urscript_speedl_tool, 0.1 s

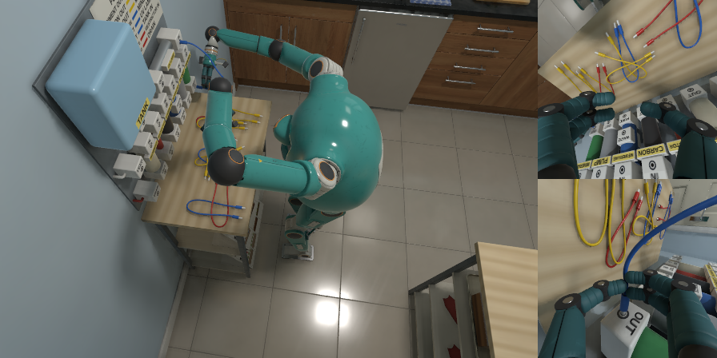R -281 1140 1095, -15 57 -80, 7 -81 -59, 0, tips 0 -10 131, 12 5 133, -12 5 132. L -187 977 757, -19 97 18, -69 0 -72, 30, tips 0 25 129, 12 -23 130, -12 -23 131. Base. Camera 2109, 0 88 48, 100 0 0

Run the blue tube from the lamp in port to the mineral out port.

speedl(in_tool([-0.007, -0.002, -0.001, 0.00, 0.00, 0.00]), a=5) # right
rq_move(255) # right
set_thumb([0.000, 0.000, 0.000]) # right
set_index([0.000, 0.000, 0.000]) # right
set_middle([0.000, 0.000, 0.000]) # right
speedl(in_tool([0.000, 0.000, 0.000, 0.00, 0.00, 0.00]), a=5) # left
rq_move(193) # left
set_thumb([0.000, 0.000, 0.000]) # left
set_index([0.000, 0.000, 0.000]) # left
set_middle([0.000, 0.000, 0.000]) # left
set_base([0.000, 0.000, 0.00])
